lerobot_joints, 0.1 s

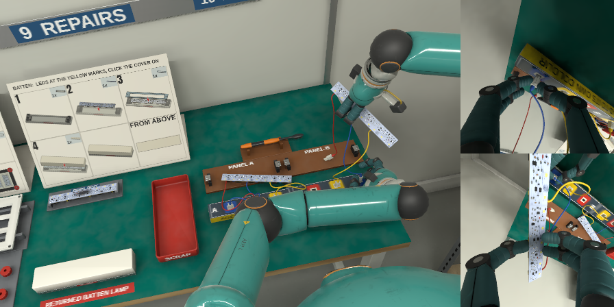R joints 114 66 -78 106 86 -81 -58, 554 -153 226, 37 2 -93, -53 82 -19, 16, tips 0 -19 129, 12 14 131, -12 15 131. L joints 87 0 -75 83 15 -101 38, 494 -160 42, 76 6 -64, -39 84 -38, 10, tips 0 6 143, 12 -14 143, -12 -29 147. Torso joints 435. Base. Camera -82 176 910, 65 -3 -76, -17 -98 -10
{"right_j1.pos": 114.5, "right_j2.pos": 65.6, "right_j3.pos": -77.6, "right_j4.pos": 105.9, "right_j5.pos": 86.4, "right_j6.pos": -80.6, "right_j7.pos": -57.5, "right_grip.pos": 13, "right_thumb_x.pos": 0.0, "right_thumb_y.pos": -18.8, "right_thumb_z.pos": 129.5, "right_index_x.pos": 11.5, "right_index_y.pos": 13.9, "right_index_z.pos": 130.6, "right_middle_x.pos": -11.5, "right_middle_y.pos": 14.6, "right_middle_z.pos": 130.7, "left_j1.pos": 87.5, "left_j2.pos": 0.3, "left_j3.pos": -75.5, "left_j4.pos": 82.8, "left_j5.pos": 14.7, "left_j6.pos": -100.8, "left_j7.pos": 37.6, "left_grip.pos": 8, "left_thumb_x.pos": 0.0, "left_thumb_y.pos": 5.6, "left_thumb_z.pos": 143.0, "left_index_x.pos": 11.5, "left_index_y.pos": -14.4, "left_index_z.pos": 143.1, "left_middle_x.pos": -11.5, "left_middle_y.pos": -28.6, "left_middle_z.pos": 146.7, "t1.pos": 435.5, "forward.pos": 0.0, "left.pos": 0.0, "turn_left.pos": 0.0}

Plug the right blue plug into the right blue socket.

{"right_j1.pos": 114.5, "right_j2.pos": 65.6, "right_j3.pos": -77.6, "right_j4.pos": 105.8, "right_j5.pos": 86.5, "right_j6.pos": -80.7, "right_j7.pos": -57.6, "right_grip.pos": 1, "right_thumb_x.pos": 0.0, "right_thumb_y.pos": -15.2, "right_thumb_z.pos": 127.9, "right_index_x.pos": 11.5, "right_index_y.pos": 12.6, "right_index_z.pos": 130.3, "right_middle_x.pos": -11.5, "right_middle_y.pos": 9.4, "right_middle_z.pos": 127.7, "left_j1.pos": 87.1, "left_j2.pos": 0.1, "left_j3.pos": -75.8, "left_j4.pos": 82.2, "left_j5.pos": 14.6, "left_j6.pos": -100.3, "left_j7.pos": 37.7, "left_grip.pos": 0, "left_thumb_x.pos": 0.0, "left_thumb_y.pos": -0.3, "left_thumb_z.pos": 140.2, "left_index_x.pos": 11.5, "left_index_y.pos": -4.2, "left_index_z.pos": 139.1, "left_middle_x.pos": -11.5, "left_middle_y.pos": -28.3, "left_middle_z.pos": 146.6, "t1.pos": 435.3, "forward.pos": -0.1, "left.pos": 0.0, "turn_left.pos": 0.0}
